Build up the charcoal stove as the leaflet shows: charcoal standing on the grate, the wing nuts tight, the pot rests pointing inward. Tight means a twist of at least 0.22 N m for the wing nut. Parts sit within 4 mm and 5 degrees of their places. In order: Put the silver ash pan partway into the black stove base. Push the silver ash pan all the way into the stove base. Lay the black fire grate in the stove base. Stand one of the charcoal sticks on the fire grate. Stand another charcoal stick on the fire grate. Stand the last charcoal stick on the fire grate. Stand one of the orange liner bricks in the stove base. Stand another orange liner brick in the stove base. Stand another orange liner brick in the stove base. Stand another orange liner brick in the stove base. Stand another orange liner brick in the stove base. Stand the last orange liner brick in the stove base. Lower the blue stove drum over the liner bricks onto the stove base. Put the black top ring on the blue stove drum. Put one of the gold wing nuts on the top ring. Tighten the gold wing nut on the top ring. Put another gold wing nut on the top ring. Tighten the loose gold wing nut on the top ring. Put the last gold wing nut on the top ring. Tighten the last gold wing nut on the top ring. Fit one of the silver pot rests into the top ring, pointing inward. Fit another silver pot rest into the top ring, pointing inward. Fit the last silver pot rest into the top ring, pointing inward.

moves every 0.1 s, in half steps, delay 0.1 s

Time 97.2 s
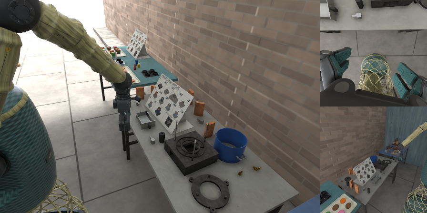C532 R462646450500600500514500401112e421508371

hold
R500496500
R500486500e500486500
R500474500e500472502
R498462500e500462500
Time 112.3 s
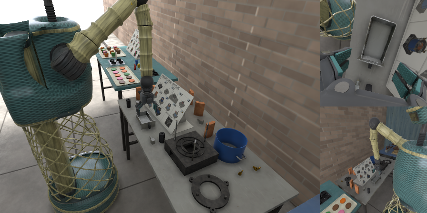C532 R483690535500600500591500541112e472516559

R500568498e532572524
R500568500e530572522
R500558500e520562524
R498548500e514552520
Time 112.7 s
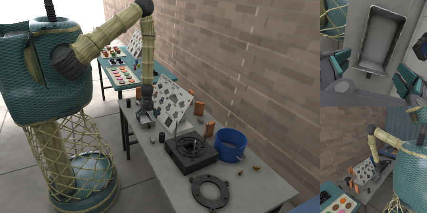C532 R483703535499600500591500541112e478528562

R498532500e512536508
R498520500e508520504
R500510500e504510502
R500502500e500502502
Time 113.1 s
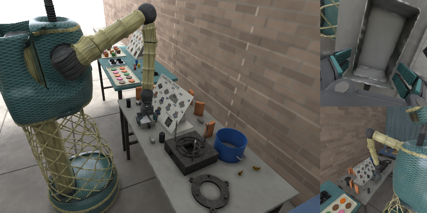C532 R483711535500600500591500541112e481536564

hold
R498498500500500500464
hold
R500500500
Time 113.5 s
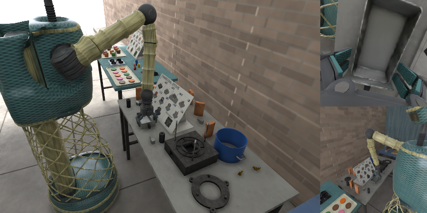C532 R483711535500600501591500541100e481537564

hold
hold
hold
R502482496500502500500
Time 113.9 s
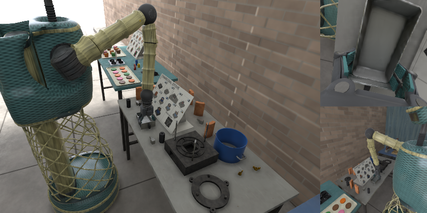C532 R483711535500600501591500541088e481537564

R504462488498504498500
R512444470498512498500
R523434452498520500500
R531426430498528500500
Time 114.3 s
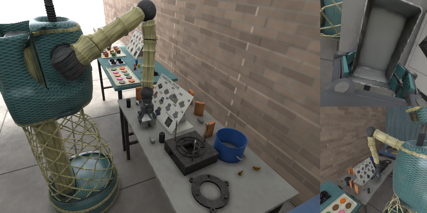C532 R484704532501600499593499537088e481529560

R535424414496532500500
R533422408496536500500
R529422410494536500500
R529420408494536500500
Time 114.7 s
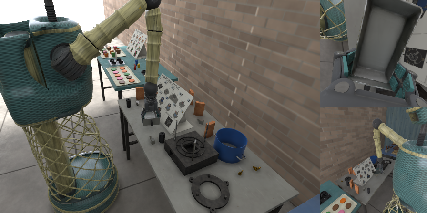C532 R491688515501600497599500514088e487511533

R527420408494536500500
R523422408494536500500
R519422408494536502500
R517422410494536502500
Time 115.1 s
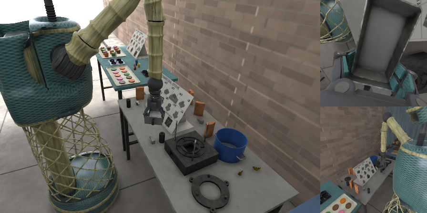C532 R497671494499600493599500487088e485493499

R515420408494536502500
R511422406494536502500
R507428404494536502500
R503456398494538502500
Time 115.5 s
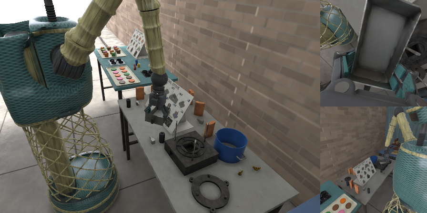C532 R500654474495599491592501460088e472481468

R501492394492540504500
R499542406494536504500
R501580422494530502500
R497596428494526502500
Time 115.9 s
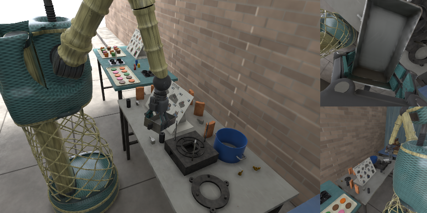C532 R500655450489599490575501434088e474485454

R495596432496524502500
R491588440498522500500
R491582448498518500500
R494570466496512500500
